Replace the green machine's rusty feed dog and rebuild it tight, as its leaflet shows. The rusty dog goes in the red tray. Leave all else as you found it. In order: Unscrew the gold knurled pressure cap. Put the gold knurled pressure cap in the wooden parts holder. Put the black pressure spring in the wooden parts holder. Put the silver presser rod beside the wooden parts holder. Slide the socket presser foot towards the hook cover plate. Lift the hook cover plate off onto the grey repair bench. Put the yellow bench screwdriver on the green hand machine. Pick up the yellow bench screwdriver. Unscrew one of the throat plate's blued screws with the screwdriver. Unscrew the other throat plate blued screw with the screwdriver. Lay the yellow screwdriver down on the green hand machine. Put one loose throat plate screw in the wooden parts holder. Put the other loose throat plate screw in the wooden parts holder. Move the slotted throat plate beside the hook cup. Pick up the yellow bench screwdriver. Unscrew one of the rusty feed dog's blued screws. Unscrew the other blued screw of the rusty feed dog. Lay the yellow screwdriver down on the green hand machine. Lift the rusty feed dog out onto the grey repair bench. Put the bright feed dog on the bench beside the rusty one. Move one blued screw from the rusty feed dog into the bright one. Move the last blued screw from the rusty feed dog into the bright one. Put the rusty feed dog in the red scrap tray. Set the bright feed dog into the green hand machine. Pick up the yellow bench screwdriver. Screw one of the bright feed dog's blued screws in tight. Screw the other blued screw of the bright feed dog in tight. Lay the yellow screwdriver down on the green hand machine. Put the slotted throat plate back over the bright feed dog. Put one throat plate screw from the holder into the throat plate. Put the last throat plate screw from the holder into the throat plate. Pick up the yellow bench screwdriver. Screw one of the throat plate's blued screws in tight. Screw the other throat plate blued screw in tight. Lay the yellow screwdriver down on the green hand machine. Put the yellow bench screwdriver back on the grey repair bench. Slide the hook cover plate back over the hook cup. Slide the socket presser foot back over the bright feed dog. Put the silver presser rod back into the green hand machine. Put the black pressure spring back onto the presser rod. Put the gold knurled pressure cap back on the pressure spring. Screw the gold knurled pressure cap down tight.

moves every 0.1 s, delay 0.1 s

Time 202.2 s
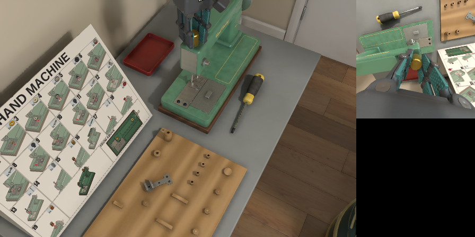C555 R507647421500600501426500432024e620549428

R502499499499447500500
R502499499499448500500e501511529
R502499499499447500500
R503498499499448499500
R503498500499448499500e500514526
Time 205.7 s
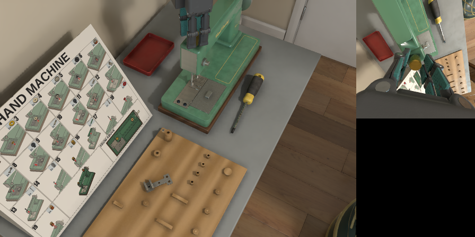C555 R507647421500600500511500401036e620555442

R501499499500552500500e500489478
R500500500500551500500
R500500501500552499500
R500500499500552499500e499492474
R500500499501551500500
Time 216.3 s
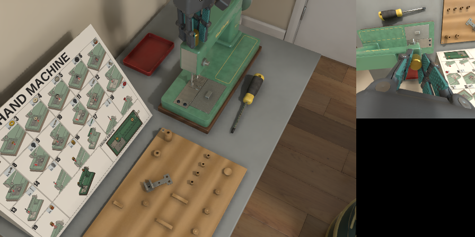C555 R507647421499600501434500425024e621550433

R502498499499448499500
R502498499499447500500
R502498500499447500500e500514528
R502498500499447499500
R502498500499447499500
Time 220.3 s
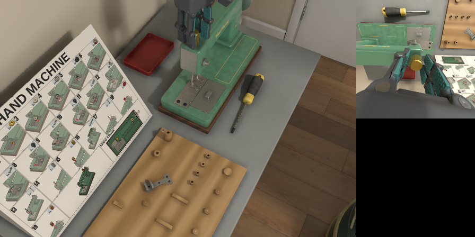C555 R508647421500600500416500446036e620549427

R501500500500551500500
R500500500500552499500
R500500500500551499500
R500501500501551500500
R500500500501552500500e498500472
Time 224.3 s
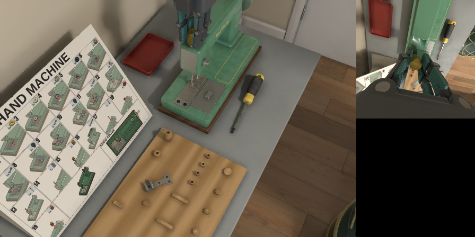C555 R507647420500600500592500462024e620564454

R502498501500447500500e498516518
R502498501500447500500
R502498501499447500500
R501499500500448500500
R501499500500453500500e498515511
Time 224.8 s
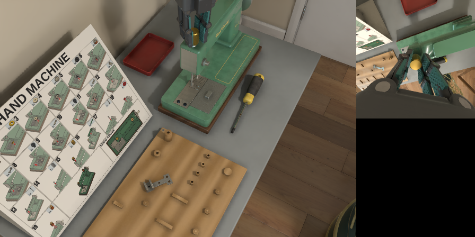C555 R507646421500600500582500558024e619571462

R501500500500463500500
R500500501500477500500
R501499500500491499500
R501499500500498499500
hold
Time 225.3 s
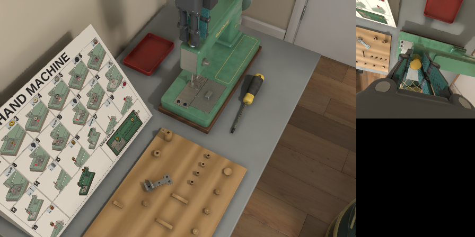C555 R507646421500600500554501584024e618575465

hold
R501499500
R501496500
R501495500
hold
hold
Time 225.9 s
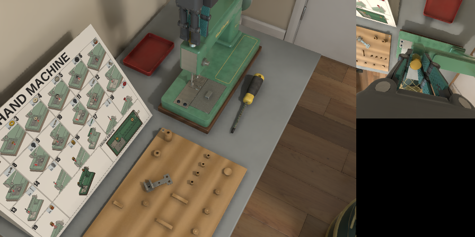C555 R508645421500600499554500584024e619574464

hold
hold
R500488500
R500478498500502500500
R499479491501511500500
R498487484501521500500e497491486
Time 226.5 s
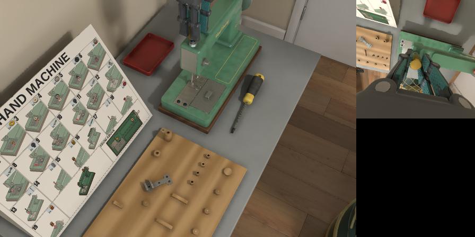C555 R508639420500600499558500582024e619571462

R496496478500529500500e494493484
R495501477500533500500e494493481
R496503476500533500500
R496503475500534500500
R496504475500534500500
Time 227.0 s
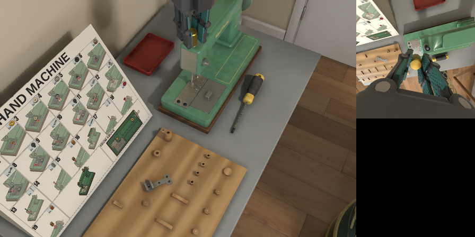C555 R505638408500600500593500537024e616567451

R496506476500534500500
R496507477500534500500e493496478
R496508477500534500500e492498479
R496511477500534500500
R495514477500534500500
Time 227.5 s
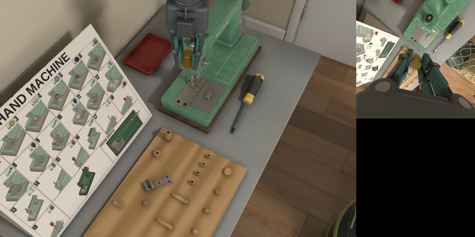C555 R503643395500600500596500472024e612564438

R495518477500534500500
R495521479501534500500
R495525480501534500500e491505477
R495528480500534500500
R495532481500534500500
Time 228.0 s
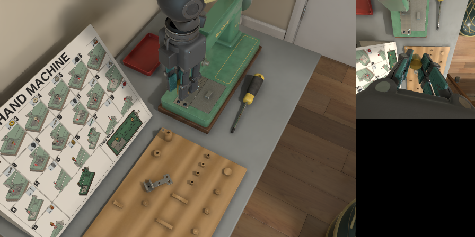C555 R500655383500600500558500419024e607566424

R494534481500534500500
R494536481500534500500
R494537482500534500500
R495536482501534501500e490516477
R495534482501533501500e490517476
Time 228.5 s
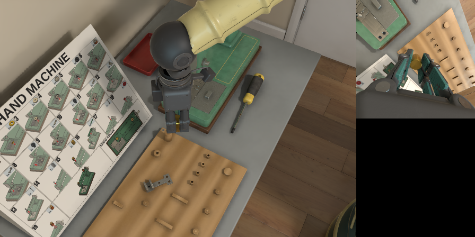C555 R497673374501600500503499400024e602572412

R495533482500531500500
R495531485500527500500
R497525490500518500500
R499518496500509501500
R500515498
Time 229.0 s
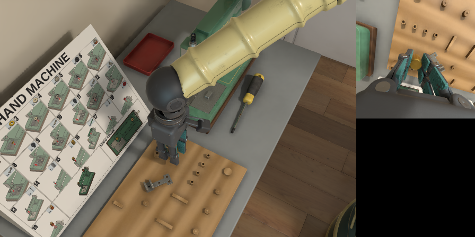C555 R494690365501600500452500412024e597582400

R501514499500501500516
R500508500
hold
hold
hold
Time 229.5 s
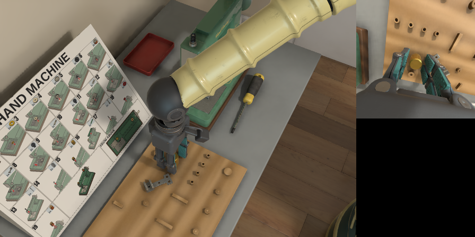C555 R494696365500600500449500414040e596585399

hold
R500489500
R501477501
R502465507500505500500
R504458515500512500497e512473509
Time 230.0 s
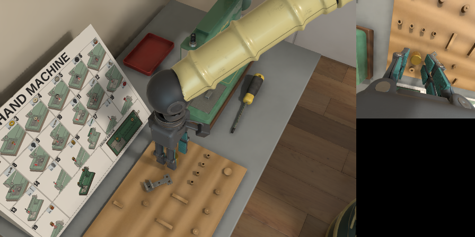C555 R494687366500600500446500416040e598579399

R506452524500519500500e516467512
R508449531500525499497e519464511
R508448533500527499500e520465510
R508448533500527499500e520468508
R509449534501527499500e520471507
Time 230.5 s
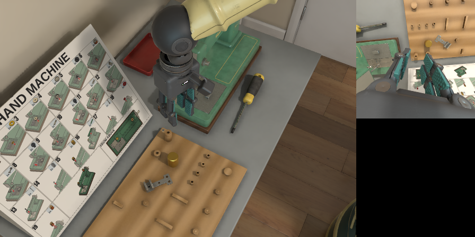C555 R498659382500600500415500448035e609560405

R508451535501528499497
R509459538500530499500
R511469542500532500500
R512481545501533500500
R512491545501533499500
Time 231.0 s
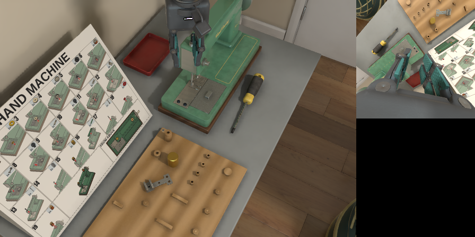C555 R504639404499600500400499504032e619547409

R511498543500531499500e508491510
R511501540500528499500e507493510
R509501532501522500500e505495505
R506501520501514500500
R502500508501507500500
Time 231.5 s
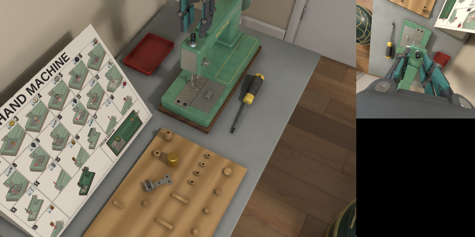C555 R509639423500600500413500549032e623543413

R501500502
hold
R500500500500500500500
R500501500500500500494
R500508500
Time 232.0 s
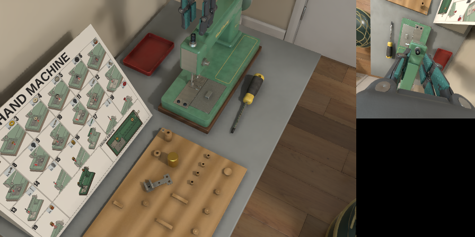C555 R510639424500600500414500551028e623543413

R500515499500500500494
R499517499
R499514500
R500507501
hold
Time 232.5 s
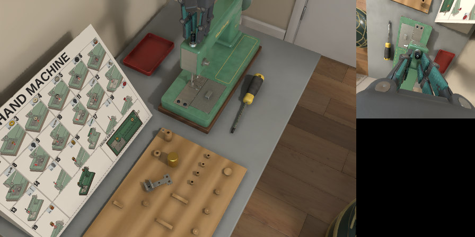C555 R509647424500600500414500551022e621545413

hold
R500499499500500500487
hold
hold
hold
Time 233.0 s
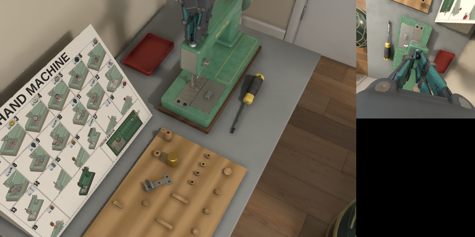C555 R509646424500600500414500551012e621545413

hold
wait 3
R500488500
R500478496
R500483478
R498498458
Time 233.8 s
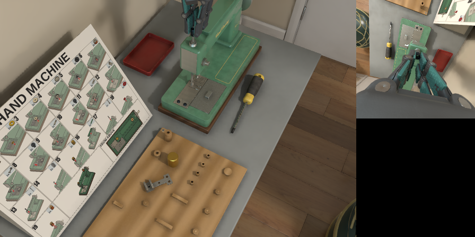C555 R509640422499600500414500551012e622544412

R495512446e494505472
R495523443e491510472
R495538453e486516486
R494550463e481522496
R493557471e479526504
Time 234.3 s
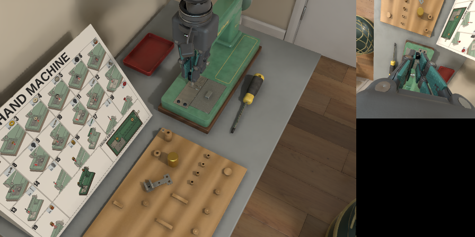C555 R506656393500600501414500551012e616551399

R494560473e477530503
R494557476e478532500
R494554478e479533502
R495545482e483528500
R497534488e487521496
